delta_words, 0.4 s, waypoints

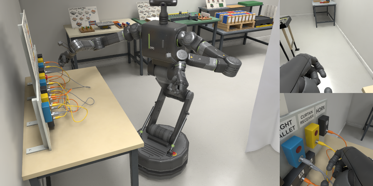R -585 661 1620, -45 86 -26, -50 0 87, 12, tips 17 28 106, 18 66 108, 6 43 72, -10 41 61, -21 39 56. L 166 644 1161, -50 83 -27, -47 1 88, 12, tips 17 -28 106, 17 -66 108, 7 -44 74, -10 -40 66, -21 -39 60. Base. Camera 880, -1 48 88, 100 2 0

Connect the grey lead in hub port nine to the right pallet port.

R right 103 up 9 near 41 tipnear 1 ccw 28 tipleft 1 close 1t500500500i500501499m499500502r500499504l500500503 L right 0 tipaway 1 open 1t499500500i500500500m500500500r500500500l500500500 B500500500
